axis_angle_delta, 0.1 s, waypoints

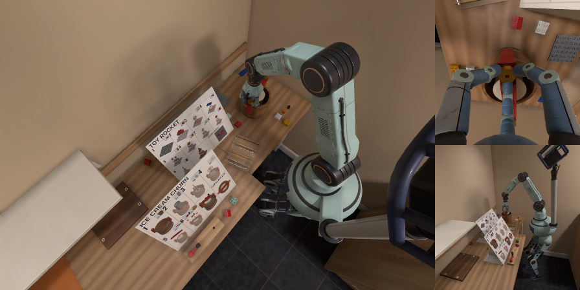R 323 -313 968, 0 -1 -100, 65 -76 0, 22, tips 0 -20 146, 16 10 146, -16 10 147. Base. Camera 306 299 1861, 13 -35 -93, -97 -24 -4

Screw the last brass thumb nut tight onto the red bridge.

position: 0.0 0.2 0.0; rotation: 0.00 -0.01 -1.00 42.4; gripper: 0.8; thumb: 0.0 1.3 -0.6; index: -1.6 -1.0 -0.9; middle: 1.7 -1.1 -1.0
base: 0.0 0.1 0.0
